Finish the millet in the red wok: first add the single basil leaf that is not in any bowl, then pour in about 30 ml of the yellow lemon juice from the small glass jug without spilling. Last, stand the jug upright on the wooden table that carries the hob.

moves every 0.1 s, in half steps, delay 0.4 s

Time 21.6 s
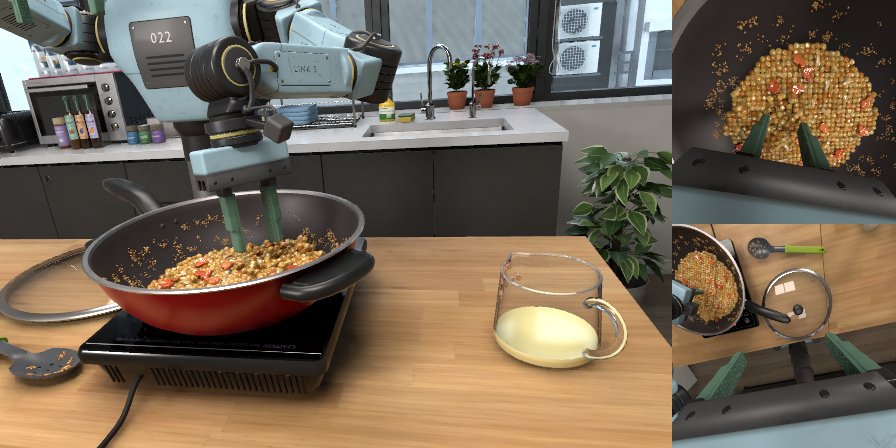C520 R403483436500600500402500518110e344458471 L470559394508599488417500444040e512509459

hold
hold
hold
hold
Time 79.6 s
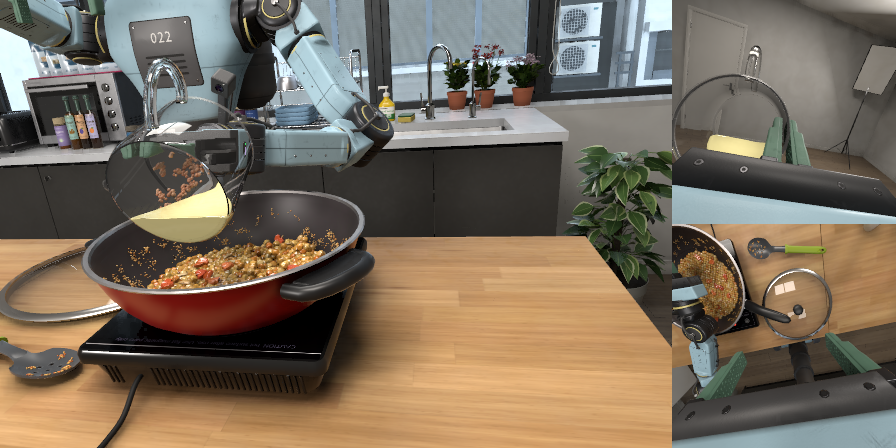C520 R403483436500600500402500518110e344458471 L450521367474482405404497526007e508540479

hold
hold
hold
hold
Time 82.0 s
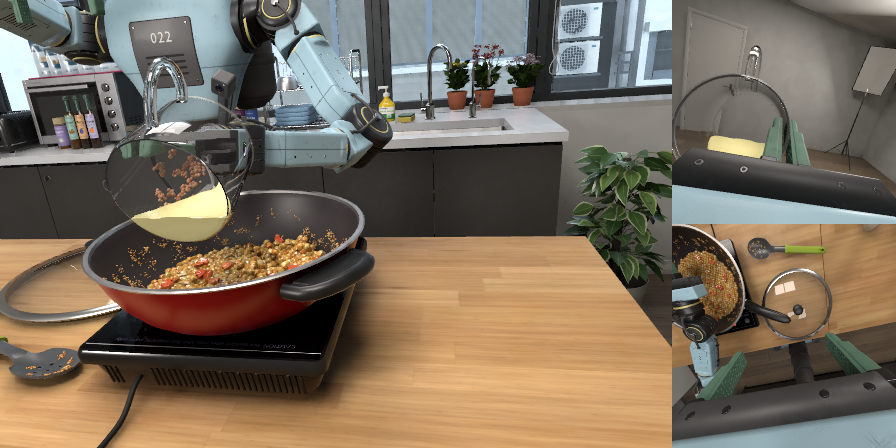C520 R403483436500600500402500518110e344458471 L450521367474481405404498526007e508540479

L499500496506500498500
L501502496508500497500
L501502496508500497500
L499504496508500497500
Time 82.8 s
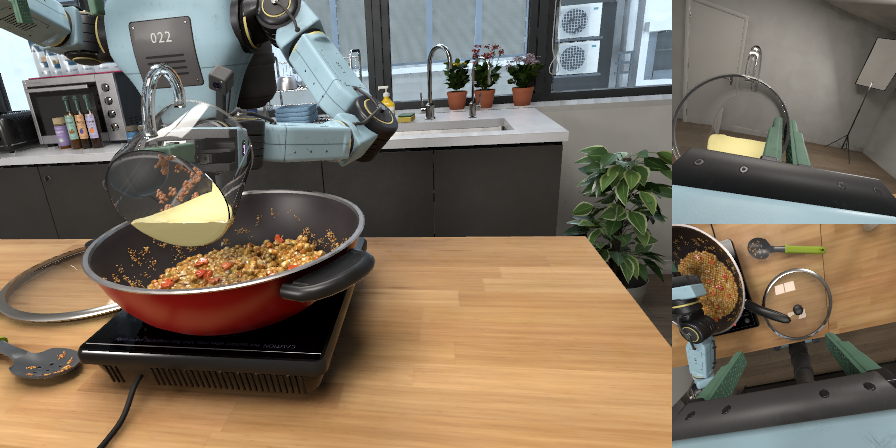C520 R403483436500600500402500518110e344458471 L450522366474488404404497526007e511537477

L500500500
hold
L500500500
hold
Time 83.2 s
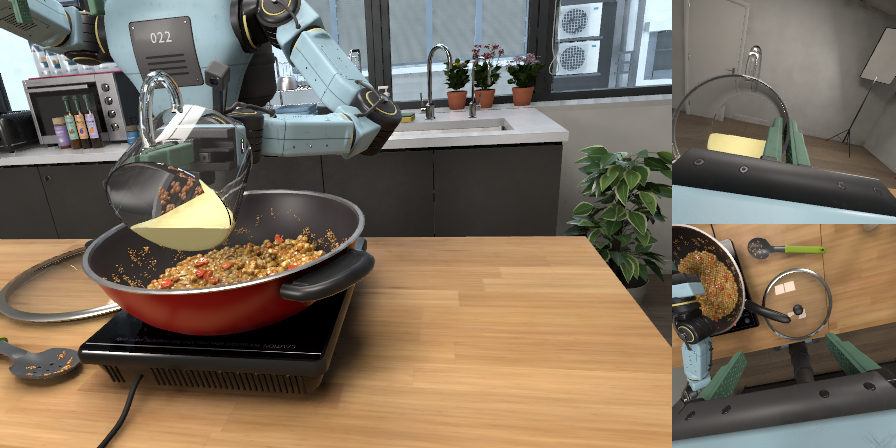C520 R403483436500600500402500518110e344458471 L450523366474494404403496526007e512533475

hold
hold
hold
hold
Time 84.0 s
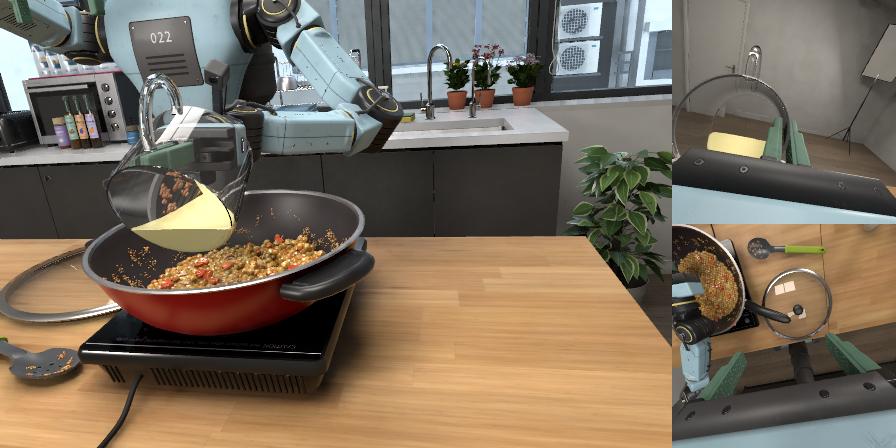C520 R403483436500600500402500518110e344458471 L450523365474496403403496526007e513533474

hold
hold
hold
hold
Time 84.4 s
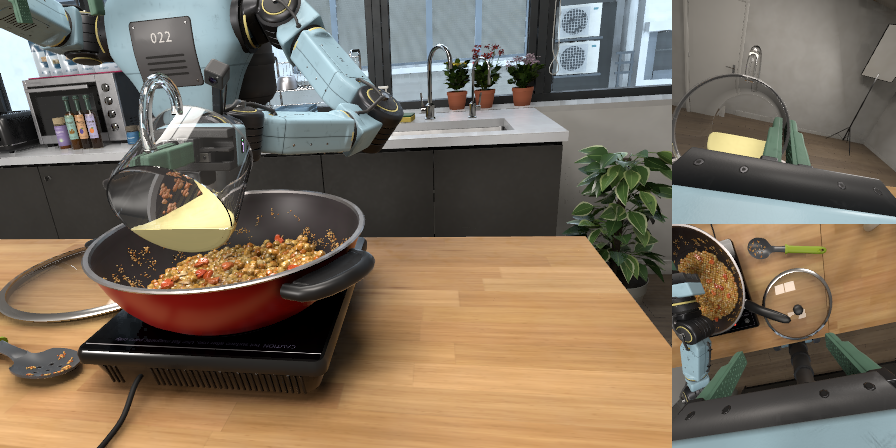C520 R403483436500600500402500518110e344458471 L450523365474496403403496526007e513533474

hold
hold
hold
hold
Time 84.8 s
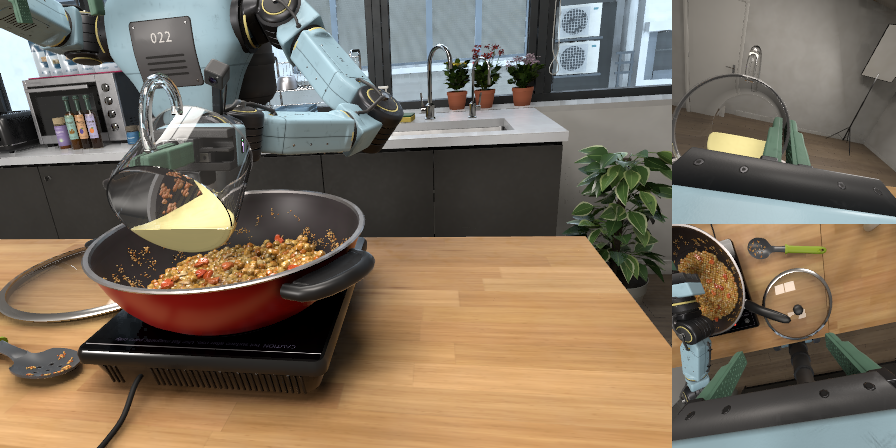C520 R403483436500600500402500518110e344458471 L450523365474496403403496526007e513533474

hold
hold
hold
hold
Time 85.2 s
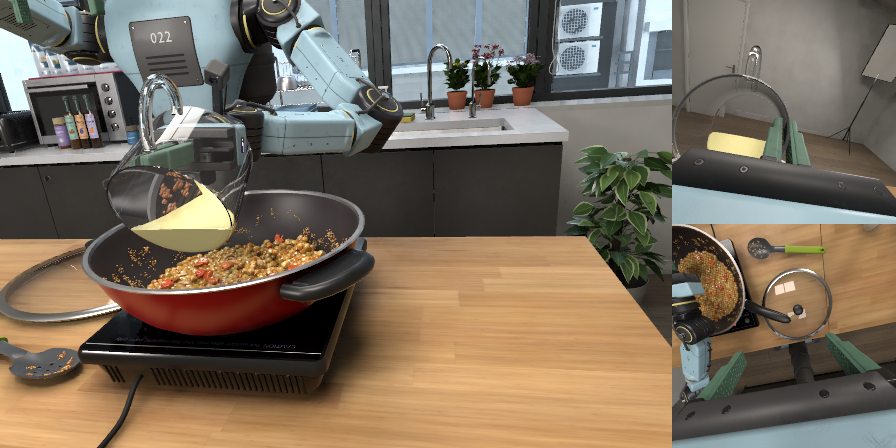C520 R403483436500600500402500518110e344458471 L450523365474496403403496526007e513533474

hold
hold
hold
hold
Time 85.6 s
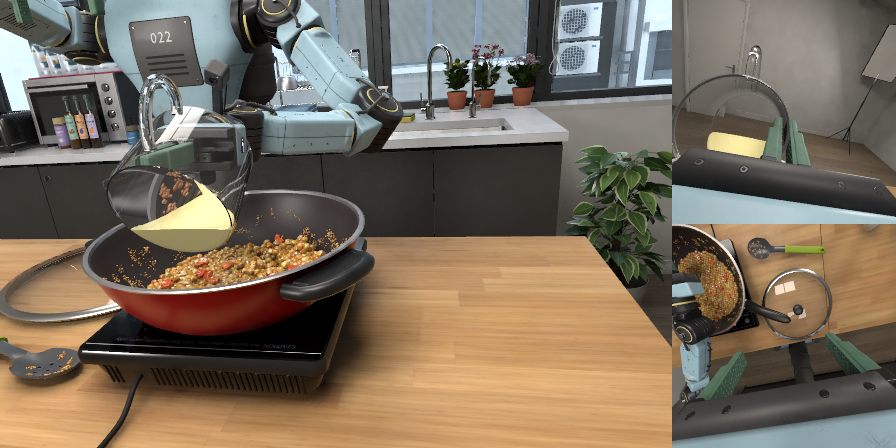C520 R403483436500600500402500518110e344458471 L450523365474496403403496526007e513533474

hold
hold
hold
hold
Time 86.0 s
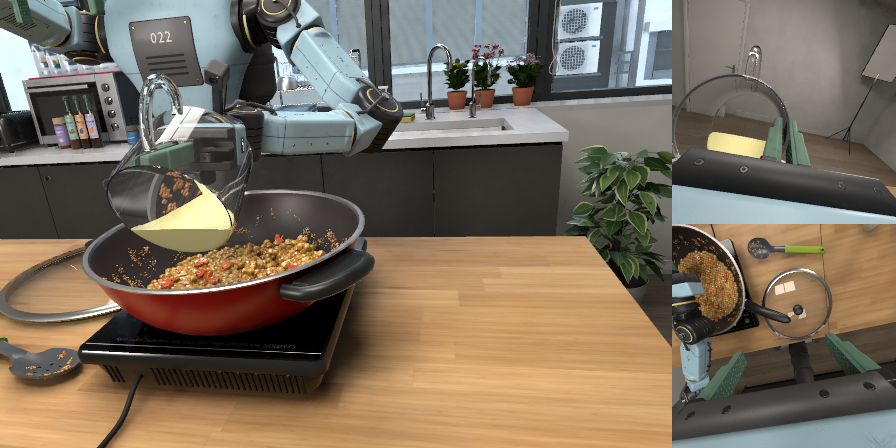C520 R403483436500600500402500518110e344458471 L450523365474496403403496526007e513533474

hold
hold
hold
hold
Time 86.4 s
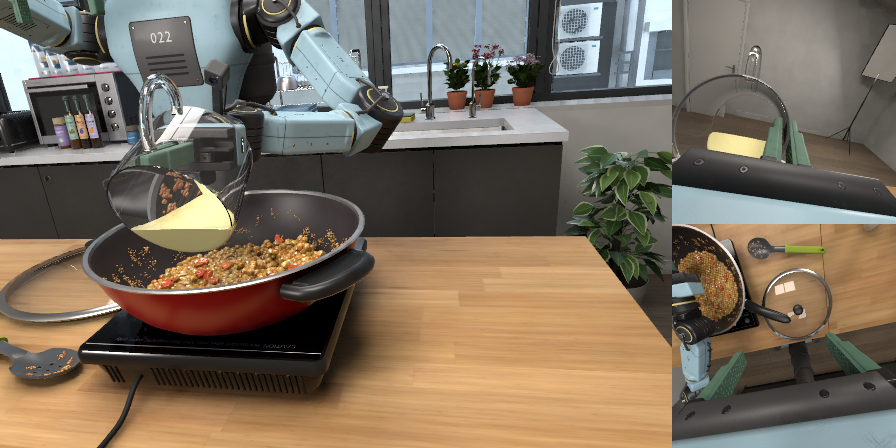C520 R403483436500600500402500518110e344458471 L450523365474496403403496526007e513533474

hold
hold
hold
hold
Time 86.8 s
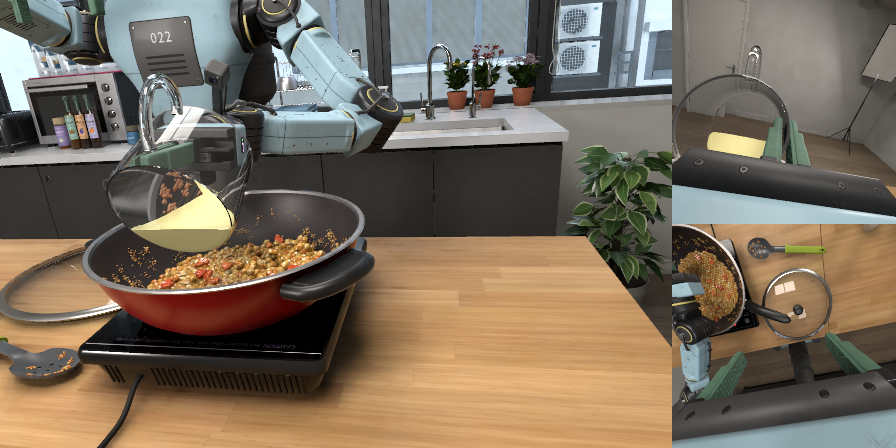C520 R403483436500600500402500518110e344458471 L450523365474496403403496526007e513533474

hold
hold
hold
hold
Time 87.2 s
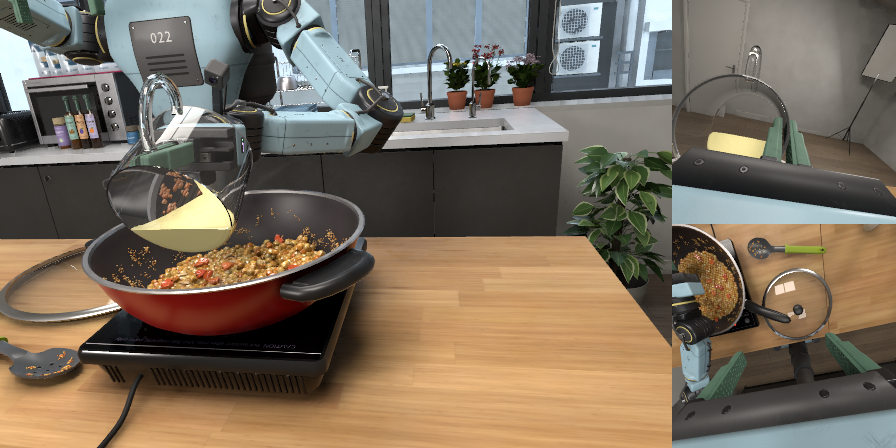C520 R403483436500600500402500518110e344458471 L450523365474496403403496526007e513533474

hold
hold
hold
hold
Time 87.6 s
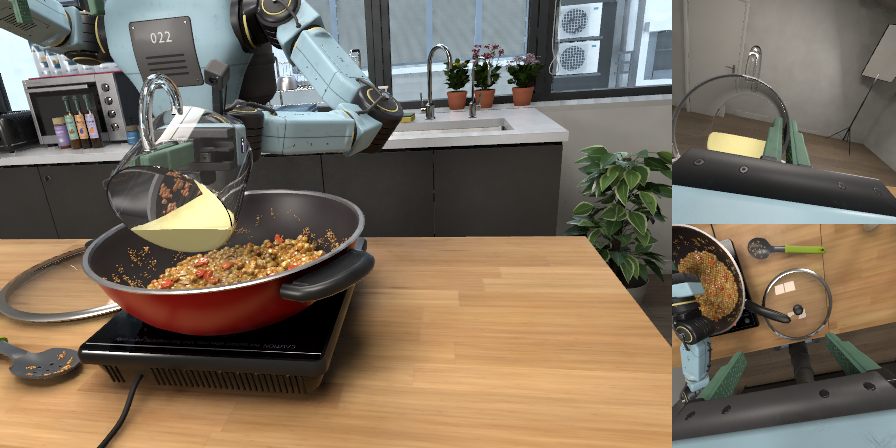C520 R403483436500600500402500518110e344458471 L450523365474496403403496526007e513533474

hold
hold
hold
hold
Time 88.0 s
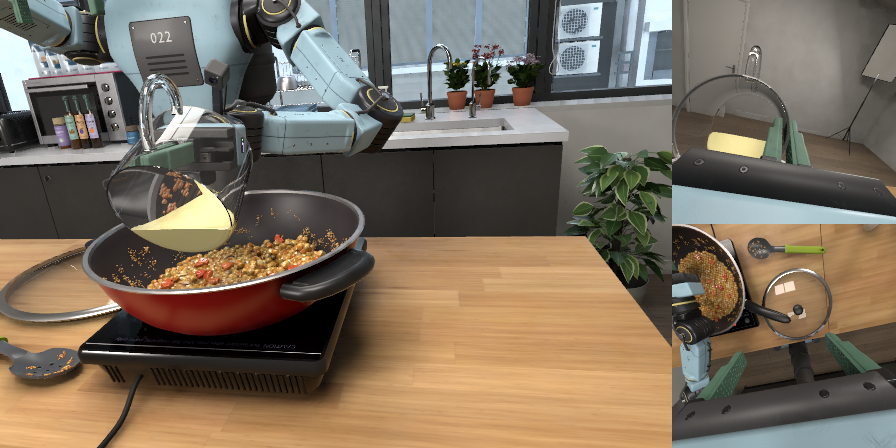C520 R403483436500600500402500518110e344458471 L450523365474496403403496526007e513533474

hold
hold
hold
hold
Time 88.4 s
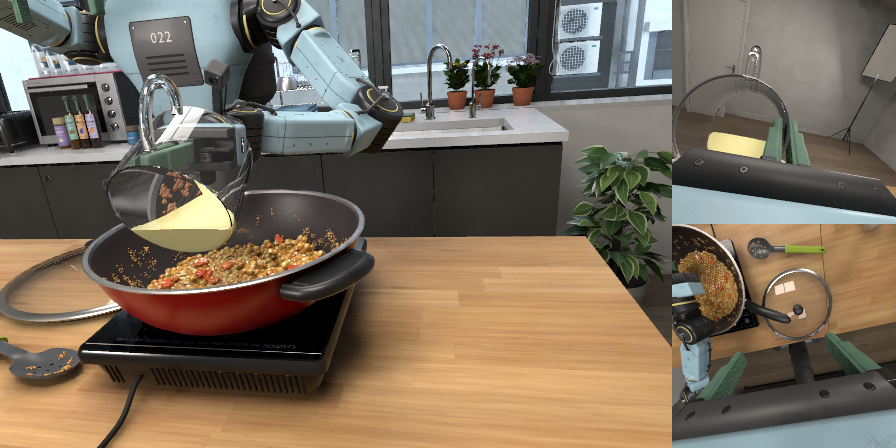C520 R403483436500600500402500518110e344458471 L450523365474496403403496526007e513533474

hold
hold
hold
hold
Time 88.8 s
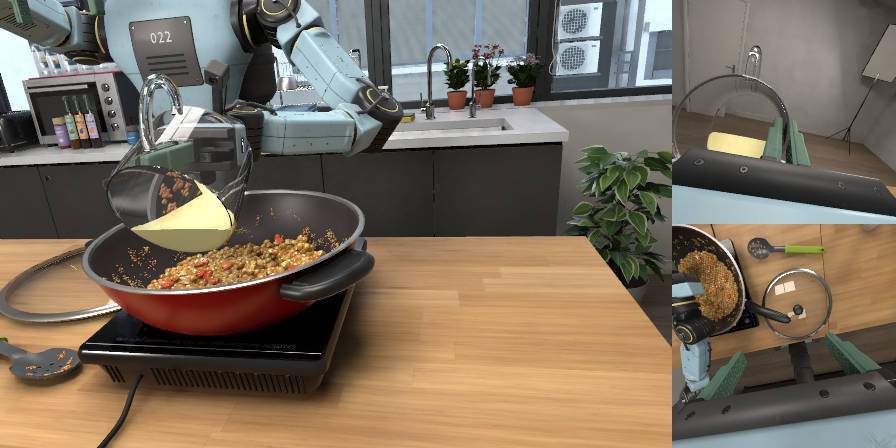C520 R403483436500600500402500518110e344458471 L450523365474496403403496526007e513533474

hold
hold
hold
hold
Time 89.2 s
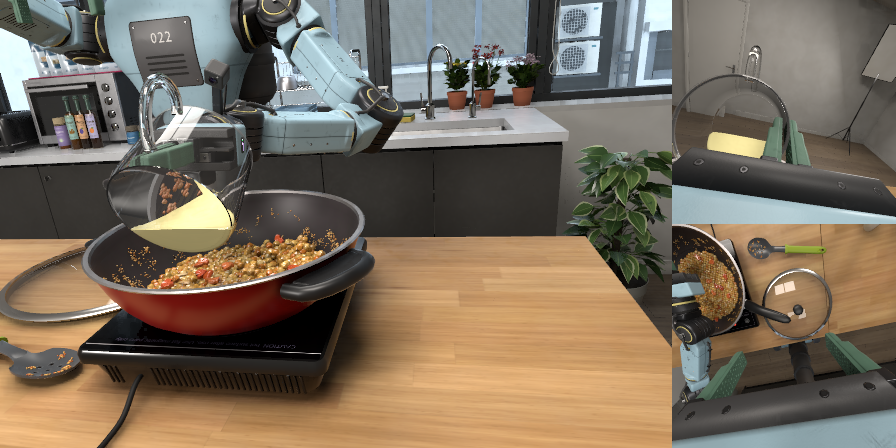C520 R403483436500600500402500518110e344458471 L450523365474496403403496526007e513533474

hold
hold
hold
hold
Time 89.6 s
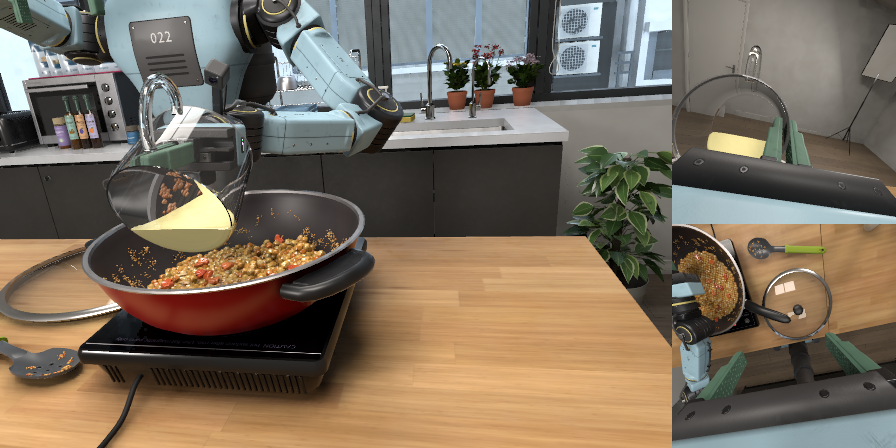C520 R403483436500600500402500518110e344458471 L450523365474496403403496526007e513533474

hold
hold
hold
hold
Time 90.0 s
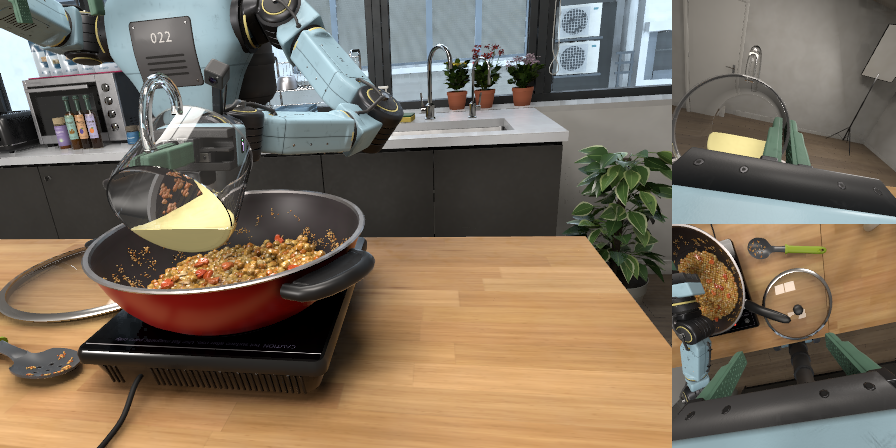C520 R403483436500600500402500518110e344458471 L450523365474496403403496526007e513533474

hold
hold
hold
hold
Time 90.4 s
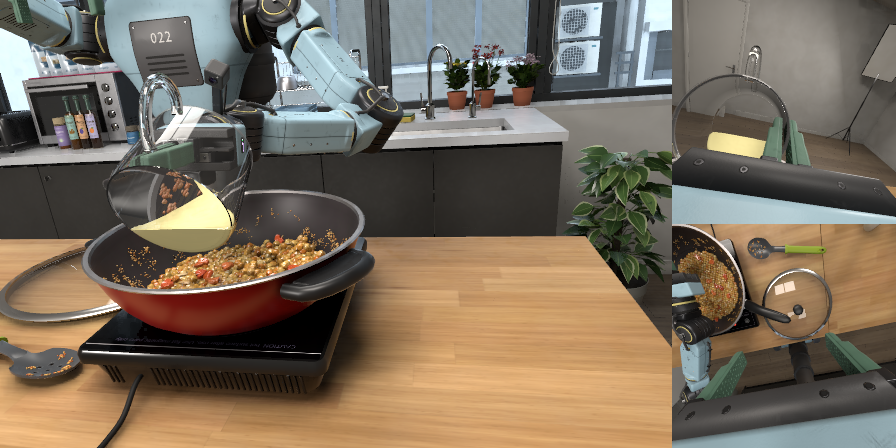C520 R403483436500600500402500518110e344458471 L450523365474496403403496526007e513533474

hold
hold
hold
hold
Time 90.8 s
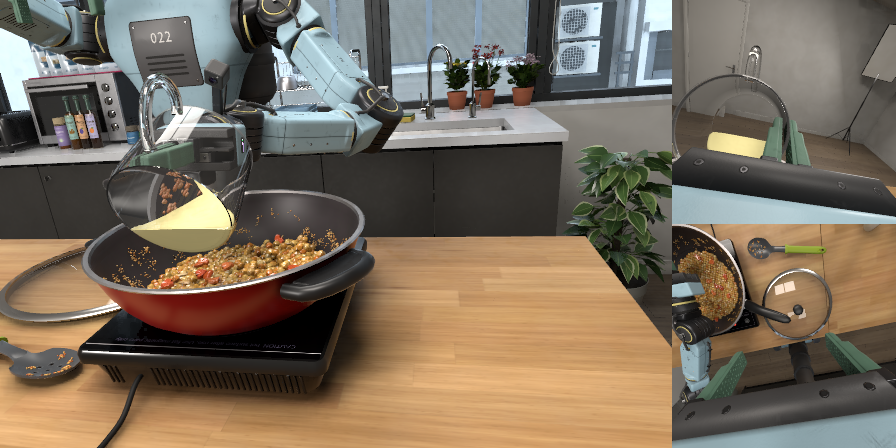C520 R403483436500600500402500518110e344458471 L450523365474496403403496526007e513533474

hold
hold
hold
hold
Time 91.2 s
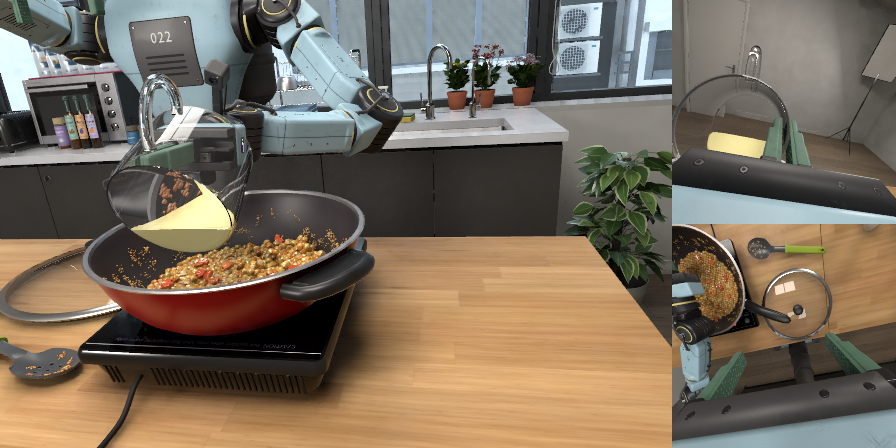C520 R403483436500600500402500518110e344458471 L450523365474496403403496526007e513533474

hold
hold
hold
hold
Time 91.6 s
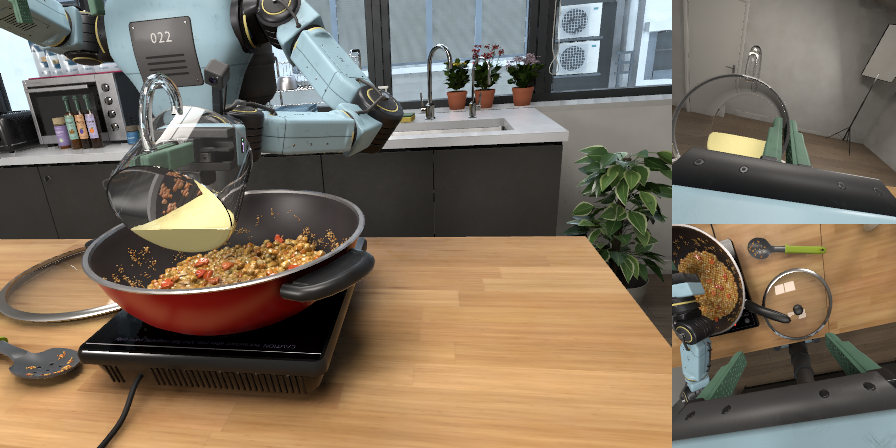C520 R403483436500600500402500518110e344458471 L450523365474496403403496526007e513533474

hold
hold
hold
hold
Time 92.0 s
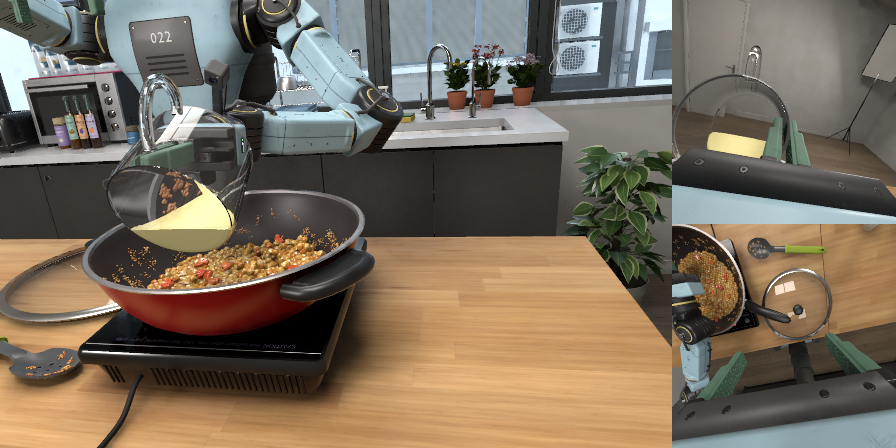C520 R403483436500600500402500518110e344458471 L450523365474496403403496526007e513533474

hold
hold
hold
hold
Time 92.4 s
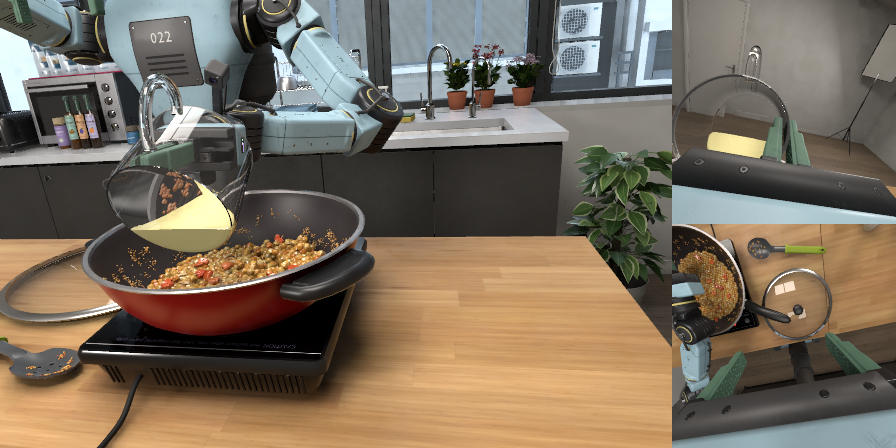C520 R403483436500600500402500518110e344458471 L450523365474496403403496526007e513533474

hold
hold
hold
hold
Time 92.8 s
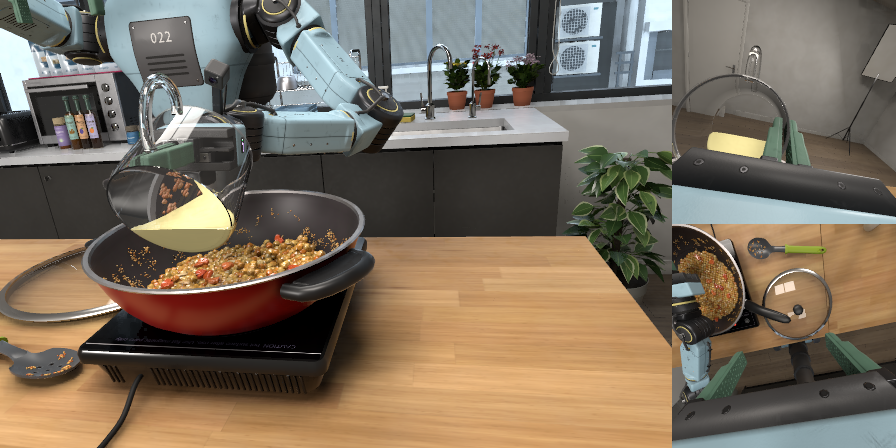C520 R403483436500600500402500518110e344458471 L450523365474496403403496526007e513533474

hold
hold
hold
hold
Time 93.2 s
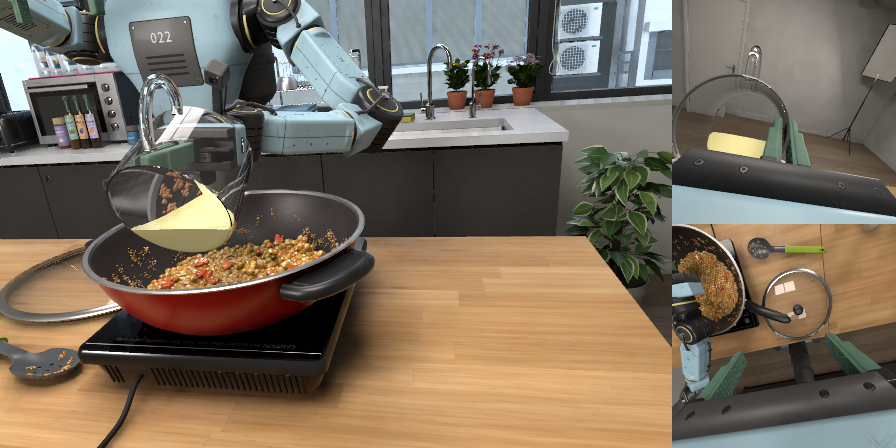C520 R403483436500600500402500518110e344458471 L450523365474496403403496526007e513533474

hold
hold
hold
hold
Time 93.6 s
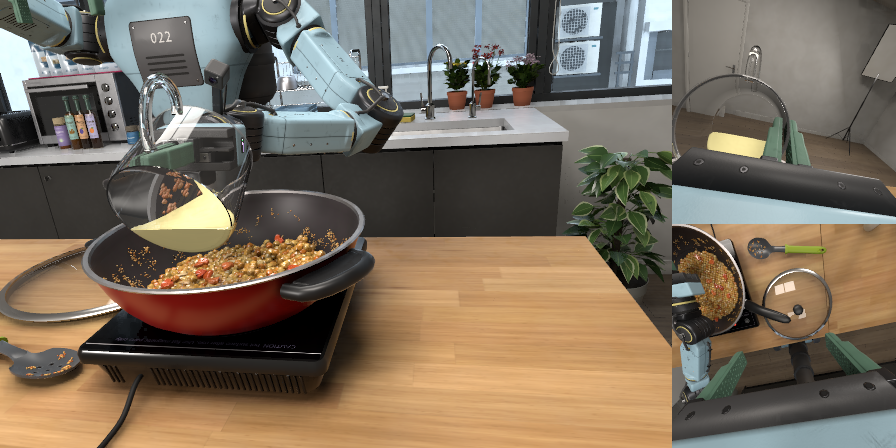C520 R403483436500600500402500518110e344458471 L450523365474496403403496526007e513533474

hold
hold
hold
hold
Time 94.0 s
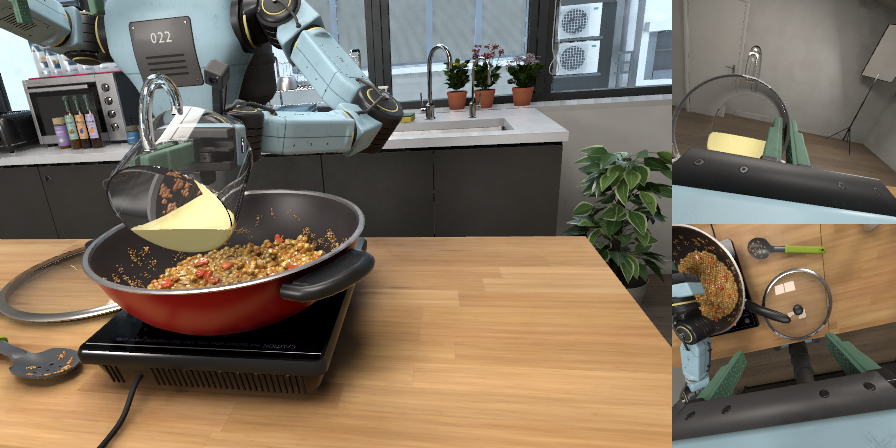C520 R403483436500600500402500518110e344458471 L450523365474496403403496526007e513533474

hold
hold
hold
hold
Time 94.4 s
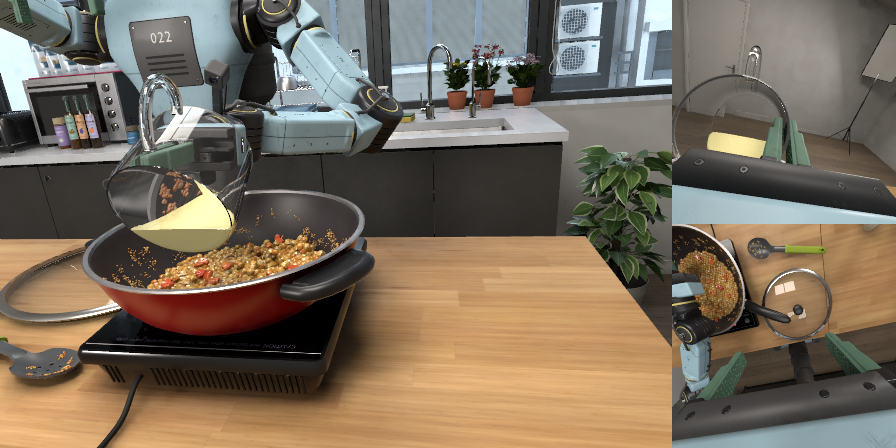C520 R403483436500600500402500518110e344458471 L450523365474496403403496526007e513533474

hold
hold
hold
hold
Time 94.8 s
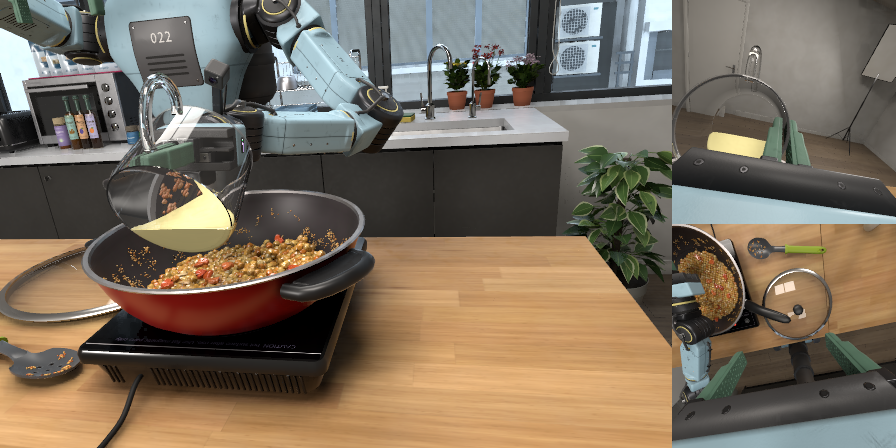C520 R403483436500600500402500518110e344458471 L450523365474496403403496526007e513533474

hold
hold
hold
hold
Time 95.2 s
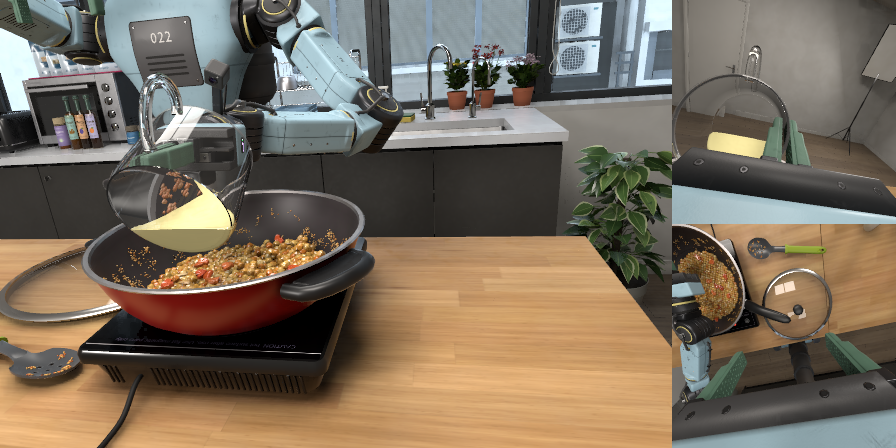C520 R403483436500600500402500518110e344458471 L450523365474496403403496526007e513533474

hold
hold
hold
hold
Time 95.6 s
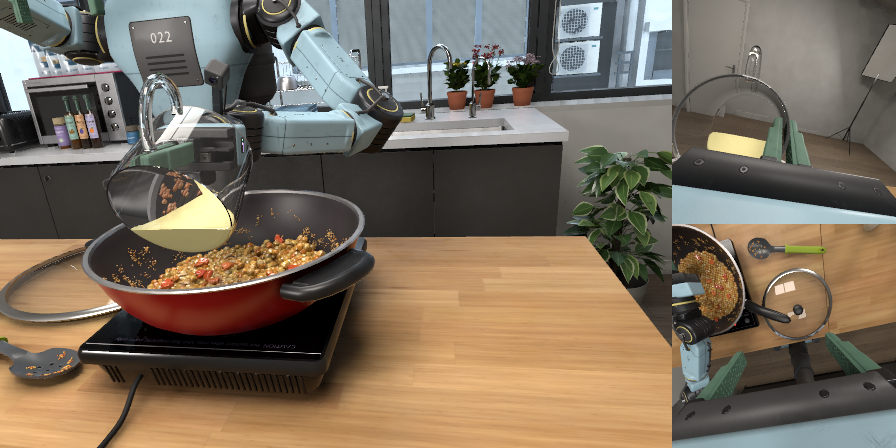C520 R403483436500600500402500518110e344458471 L450523365474496403403496526007e513533474

hold
hold
hold
hold
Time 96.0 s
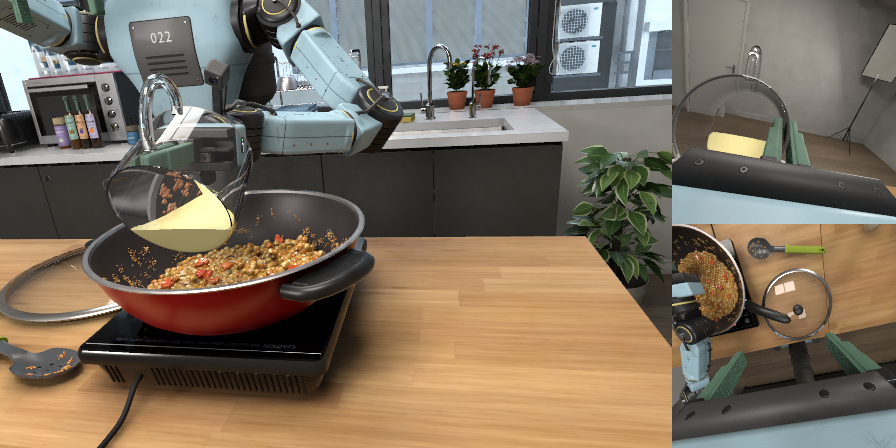C520 R403483436500600500402500518110e344458471 L450523365474496403403496526007e513533474

hold
hold
hold
hold
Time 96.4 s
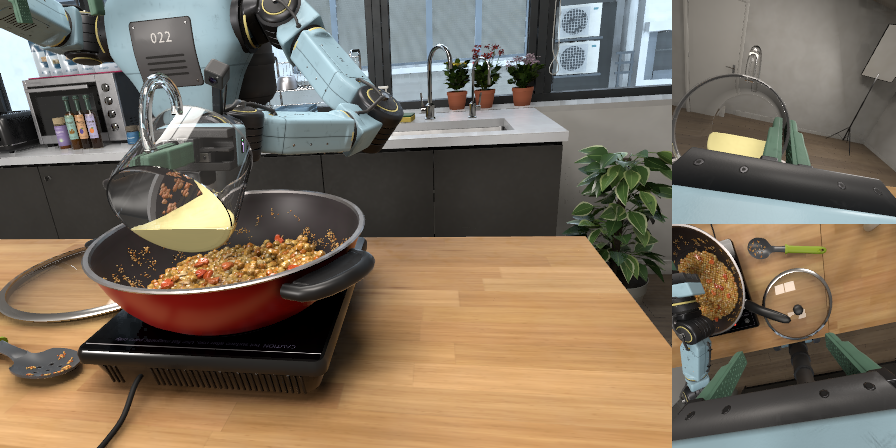C520 R403483436500600500402500518110e344458471 L450523365474496403403496526007e513533474

hold
hold
hold
hold
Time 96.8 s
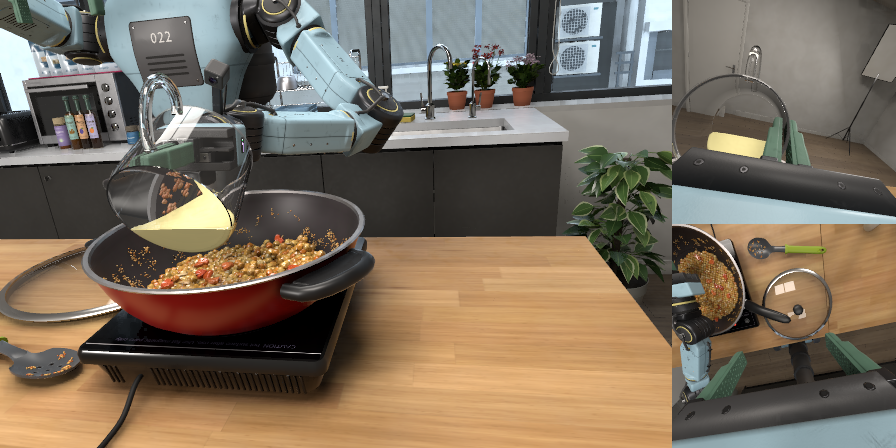C520 R403483436500600500402500518110e344458471 L450523365474496403403496526007e513533474

hold
hold
hold
hold
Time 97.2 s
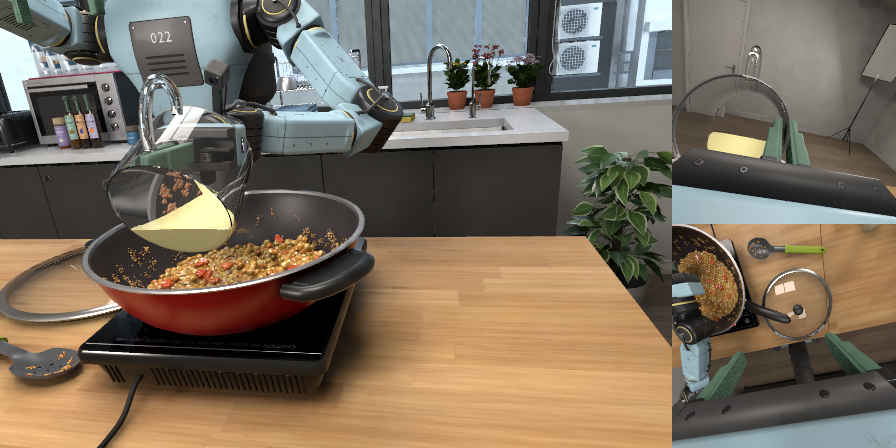C520 R403483436500600500402500518110e344458471 L450523365474496403403496526007e513533474

hold
hold
hold
hold
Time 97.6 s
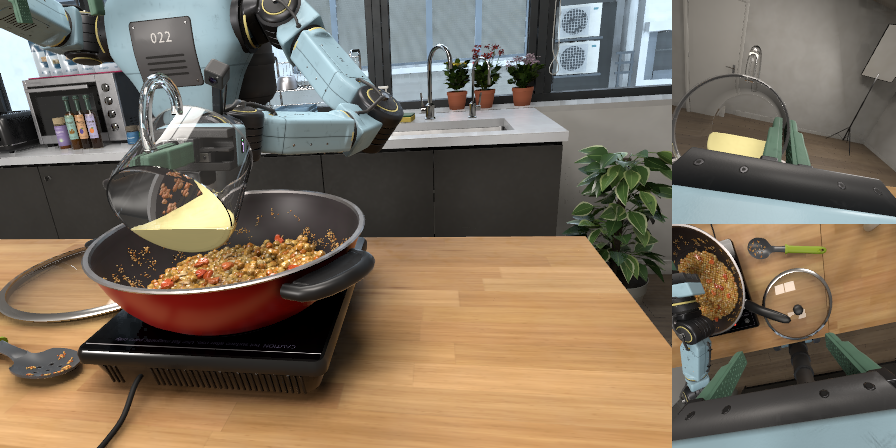C520 R403483436500600500402500518110e344458471 L450523365474496403403496526007e513533474

L499498498502500499500
L499498498506500498500
L499498498506500498500
L499498498508500497500
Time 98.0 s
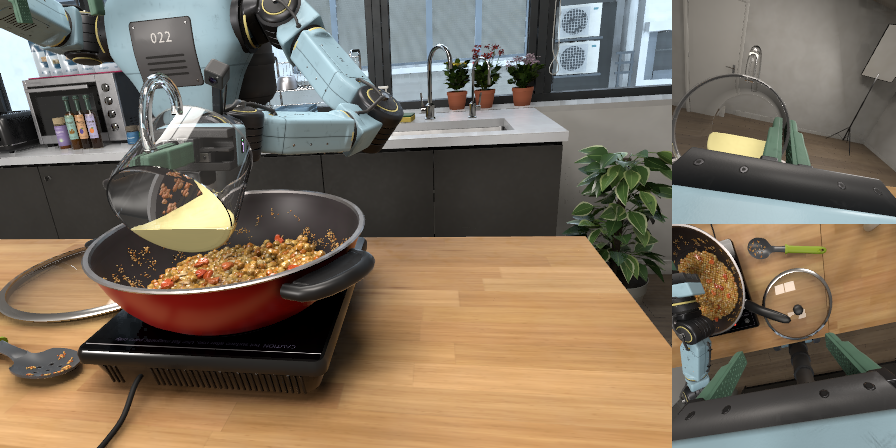C520 R403483436500600500402500518110e344458471 L450523365474496403403496526007e513533474

L499500496509500497500
L498498494511500496500
L499500496513500496500
L499498496513500496500
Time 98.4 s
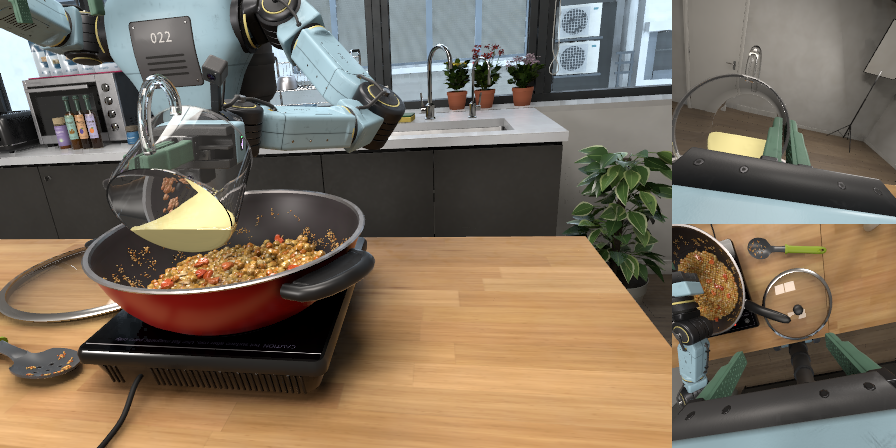C520 R403483436500600500402500518110e344458471 L450523365474499403403495526007e514530473

L499500496516500497500
L500500494518500496500
L501500496519500494500
L499500496519500494500
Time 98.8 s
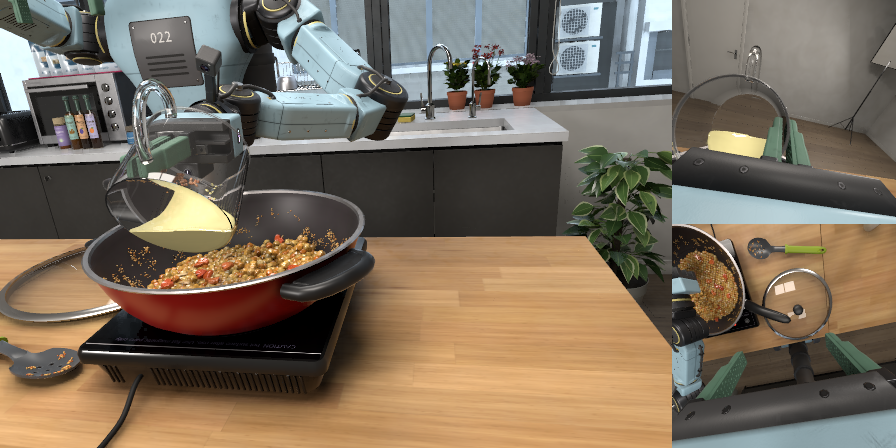C520 R403483436500600500402500518110e344458471 L449524364475509404403495525007e515525470

L499500496520500495500
L499502496520500495500
L499502498521500495500e498464482
L499502498521500495500
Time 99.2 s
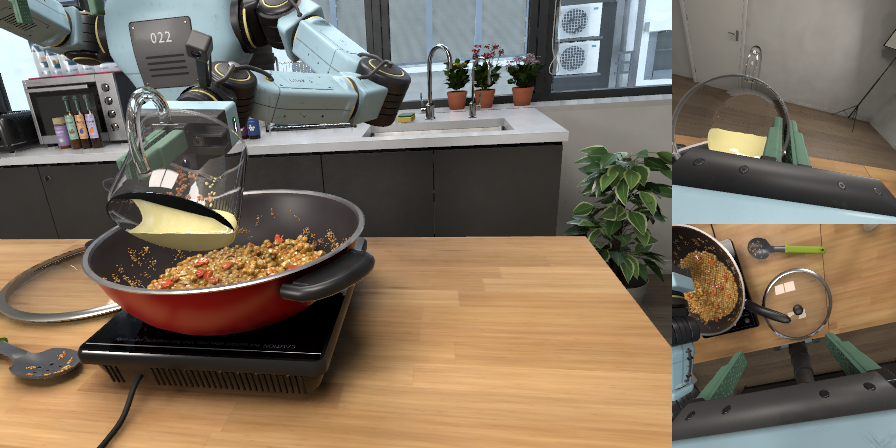C520 R403483436500600500402500518110e344458471 L449524363475523406403494524007e516519467

L501500497521500495500
L500502500524500496500
L503500501522500497500
L504500501521502495500
